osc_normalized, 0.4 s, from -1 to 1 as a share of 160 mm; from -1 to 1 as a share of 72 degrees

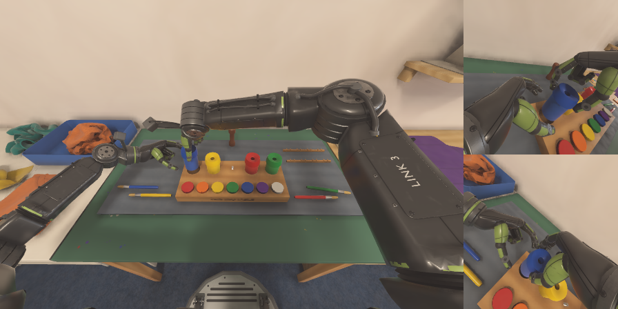R 505 157 145, -5 15 -99, 97 26 -1, 51, tips 16 14 125, 23 79 125, 6 80 125, -10 40 61, -21 40 55. L 512 200 101, -16 -85 -49, -98 18 1, 79, tips 15 1 125, 24 -93 126, 6 -93 126, -10 -40 66, -21 -39 60. Base. Head 0 45. Camera 104 3 532, 71 0 -71, 0 -100 0

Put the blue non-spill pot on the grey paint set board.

[-0.001, -0.002, 0.016, 0.000, 0.000, 0.000, 0.25, 0.000, 0.000, 0.000, 0.000, 0.000, 0.000, 0.000, 0.000, 0.000, 0.001, 0.006, -0.022, -0.002, 0.009, -0.016, -0.038, -0.226, -0.001, 0.000, 0.000, 0.000, -0.64, 0.000, 0.000, 0.000, 0.000, 0.000, 0.000, 0.000, 0.000, 0.000, 0.000, 0.000, 0.000, 0.000, 0.000, 0.000, 0.000, 0.000, 0.000, 0.000, 0.000]
